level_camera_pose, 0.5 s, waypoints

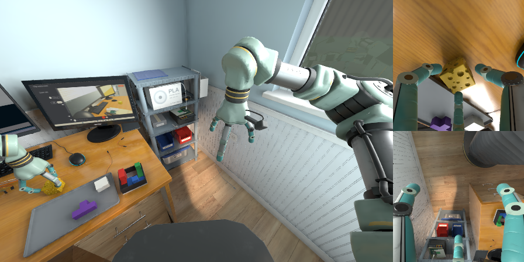R 105 297 328, 0 100 0, -100 0 -6, 142, tips 0 -82 147, 71 41 147, -71 41 147. L -671 560 326, 0 100 0, -34 0 94, 68, tips 0 42 147, 36 -21 147, -36 -21 147. Base. Camera 612, 0 62 79, 100 0 0
R526574332500600500400500494142t500500500i500500500m500500500 L332640331500600500466500594068t500500500i500500500m500500500 B500500500

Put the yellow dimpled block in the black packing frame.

L332640331500600500466500594056t500494500i495504500m505503500
